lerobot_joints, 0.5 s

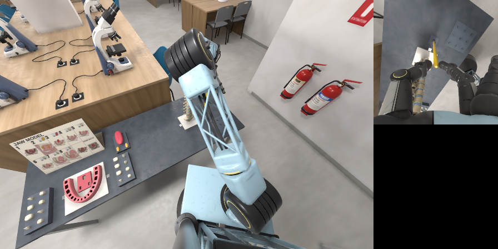R joints -45 51 -50 86 39 64 108, 780 179 336, -3 -5 -100, -51 -86 5, 15, tips 0 -21 176, 30 125 157, 0 17 178, -30 125 157. Torso joints 579. Camera 9 215 997, 54 9 -84, 16 -99 0
{"j1.pos": -45.4, "j2.pos": 50.9, "j3.pos": -50.2, "j4.pos": 86.0, "j5.pos": 38.7, "j6.pos": 64.2, "j7.pos": 108.3, "grip.pos": 10, "thumb_x.pos": 0.0, "thumb_y.pos": -20.9, "thumb_z.pos": 175.5, "index_x.pos": 30.3, "index_y.pos": 124.8, "index_z.pos": 156.8, "middle_x.pos": 0.0, "middle_y.pos": 17.0, "middle_z.pos": 178.0, "ring_x.pos": -30.3, "ring_y.pos": 124.7, "ring_z.pos": 156.7, "t1.pos": 579.5}

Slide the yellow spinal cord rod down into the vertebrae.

{"j1.pos": -45.6, "j2.pos": 50.2, "j3.pos": -50.7, "j4.pos": 85.6, "j5.pos": 38.1, "j6.pos": 65.2, "j7.pos": 108.6, "grip.pos": 0, "thumb_x.pos": 0.0, "thumb_y.pos": -14.5, "thumb_z.pos": 173.8, "index_x.pos": 30.3, "index_y.pos": 122.8, "index_z.pos": 158.8, "middle_x.pos": 0.0, "middle_y.pos": 6.1, "middle_z.pos": 174.5, "ring_x.pos": -30.3, "ring_y.pos": 122.7, "ring_z.pos": 158.7, "t1.pos": 579.5}
